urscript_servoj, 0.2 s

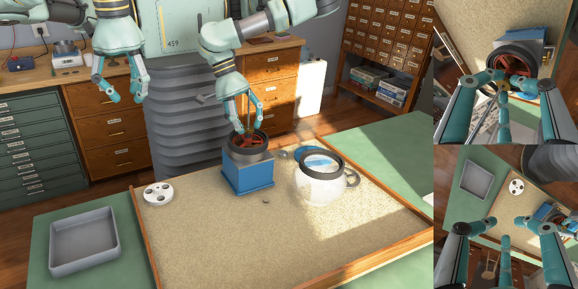R joints 111 40 -90 95 -119 128 98, 498 -223 1137, 0 0 -100, -5 100 0, 36, tips 0 -26 147, 22 13 147, -22 13 147. L joints 102 13 -109 123 -144 110 -78, 449 62 968, 42 21 -88, -79 -39 -47, 27, tips 0 17 144, 21 1 143, -21 -17 147. Torso joints 380. Base. Camera 1120 -247 1393, -80 26 -55, 33 94 -3
servoj([1.9288, 0.7048, -1.5637, 1.6552, -2.0728, 2.2304, 1.7039]) # right
rq_move(191) # right
set_thumb([0.000, -0.026, 0.147]) # right
set_index([0.022, 0.013, 0.147]) # right
set_middle([-0.022, 0.013, 0.147]) # right
servoj([1.7817, 0.2329, -1.8960, 2.1511, -2.5159, 1.9266, -1.3672]) # left
rq_move(206) # left
set_thumb([0.000, 0.017, 0.144]) # left
set_index([0.021, 0.001, 0.143]) # left
set_middle([-0.021, -0.017, 0.147]) # left
set_torso([0.380])
set_base([0.000, 0.000, 0.0000])

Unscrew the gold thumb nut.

servoj([1.9288, 0.7057, -1.5635, 1.6560, -2.0727, 2.2305, 1.7040]) # right
rq_move(190) # right
set_index([0.023, 0.013, 0.147]) # right
set_middle([-0.023, 0.013, 0.147]) # right
servoj([1.7826, 0.2353, -1.8976, 2.1507, -2.5157, 1.9255, -1.3704]) # left
rq_move(199) # left
set_thumb([0.000, 0.019, 0.144]) # left
set_index([0.022, -0.003, 0.143]) # left
set_middle([-0.024, -0.019, 0.147]) # left
set_base([0.000, 0.000, -0.0004])
